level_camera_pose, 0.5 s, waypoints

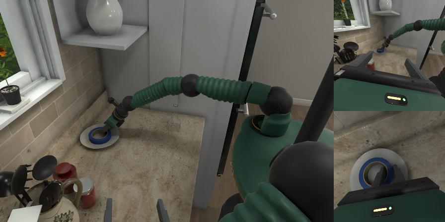R -307 777 959, -58 78 23, 36 0 93, 29. L -60 497 326, -20 21 96, 96 21 15, 110. Base. Camera 805, 2 56 83, 100 -3 0
R423694490442578523536500593029 L485624332480521596596521515110 B500500500

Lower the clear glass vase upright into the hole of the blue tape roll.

R424690490442578523536500593030
